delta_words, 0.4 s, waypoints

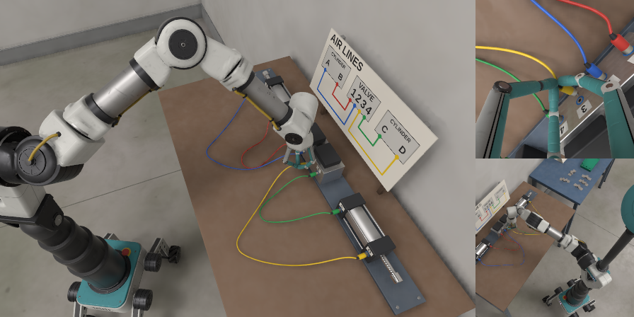R 170 913 600, 8 100 3, 88 -8 47, 0, tips 0 -1 199, 8 7 200, -6 2 197. Base. Camera 968, -3 82 57, 100 4 0

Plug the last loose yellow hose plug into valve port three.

R right 19 up 3 away 7 ccw 1 tipleft 1t500506498i491492496m504499499 B500500500
